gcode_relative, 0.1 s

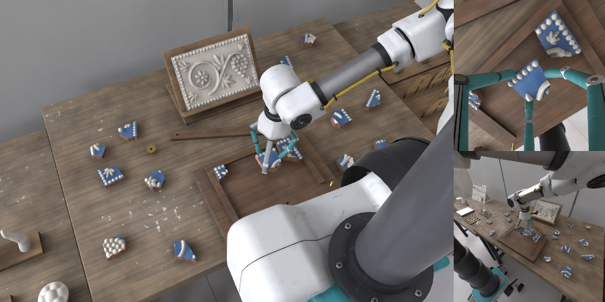R 411 -166 80, 0 0 -100, -92 -38 0, 54, tips 0 -33 199, 29 17 199, -29 16 199. Base. Camera -75 159 997, 50 -21 -84, -38 -93 0

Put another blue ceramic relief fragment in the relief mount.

G91 G1 X0.0 Y0.0 Z0.0 A0.0 B0.0 C0.0 S38.9
M100 (index) 1.2 -0.3 0.3
